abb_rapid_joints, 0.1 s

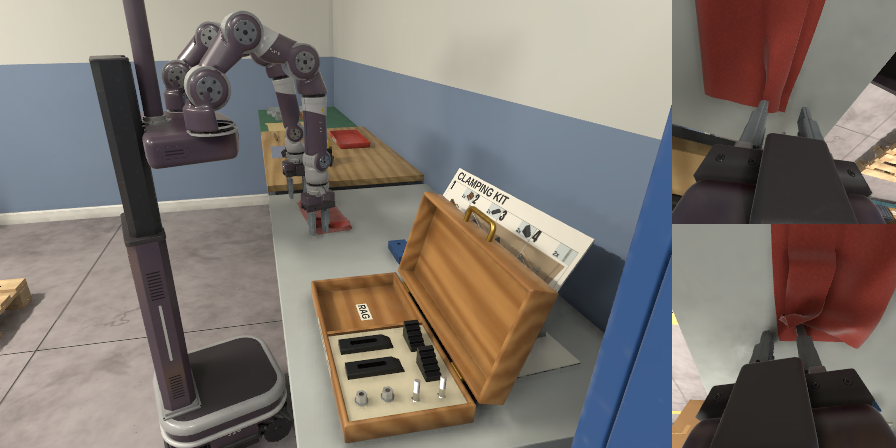R joints 6 38 65 76 -22 1 -76, 341 -219 14, 0 0 -100, 100 4 0, 34. L joints -24 45 47 78 2 10 -74, 383 44 43, 0 -1 -100, -100 10 0, 45. Torso joints 881. Base. Camera -162 -1335 572, 41 82 -40, 89 -46 -1
T_ROB_R: MoveAbsJ [5.8,38.4,65.2,75.9,-22.4,0.6,-75.7], vmax, fine, tool0;
T_ROB_R: g_MoveTo 34.4;
T_ROB_L: MoveAbsJ [-24.0,45.0,46.8,78.0,2.2,10.0,-73.9], vmax, fine, tool0;
T_ROB_L: g_MoveTo 44.5;
Set_torso [881.2];
Set_base [0.0,0.0,0.0];

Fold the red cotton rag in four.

T_ROB_R: MoveAbsJ [5.8,38.9,65.0,75.8,-22.4,0.7,-75.7], vmax, fine, tool0;
T_ROB_R: g_MoveTo 34.6;
T_ROB_L: MoveAbsJ [-23.2,48.0,45.6,75.2,0.5,10.7,-75.0], vmax, fine, tool0;
